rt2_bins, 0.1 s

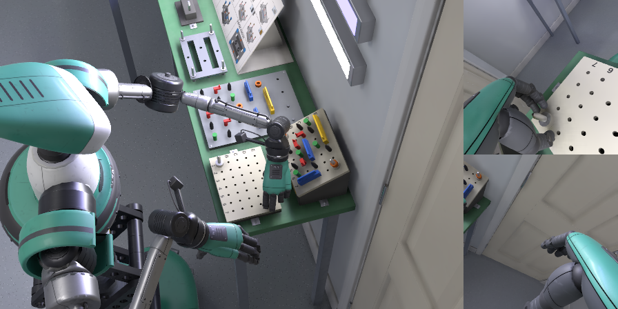R 350 -224 341, 0 0 -100, 100 0 0, 96, tips 15 -12 123, 21 106 124, 4 106 125, -13 107 122, -28 104 102. L 497 63 28, -1 0 -100, 22 98 0, 35, tips 15 -22 124, 24 -71 125, 7 -72 125, -10 -40 65, -21 -39 58. Base. Camera 336 -831 1652, 4 55 -84, 99 -14 -4

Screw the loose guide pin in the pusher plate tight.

0 128 128 128 128 128 128 0 128 128 128 128 128 128 128 128 128 128 128 128 128 128 128 128 128 128 129 128 169 164 128 128 128 128 128 128 128 128 128 128 128 128 128 128 128 128 128 128
